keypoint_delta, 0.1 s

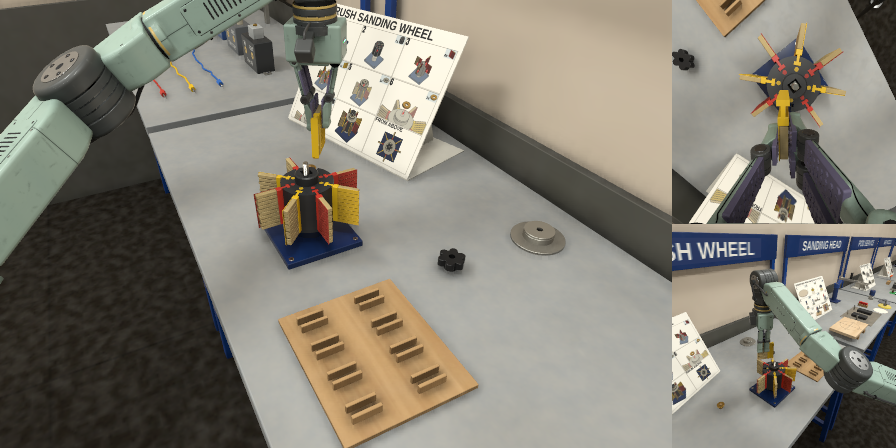R -34 334 741, 0 100 -1, -98 0 19, 8. Base. Camera 1396, -1 60 80, 100 2 0

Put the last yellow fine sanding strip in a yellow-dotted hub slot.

R499522526491500501508500504 B500500500
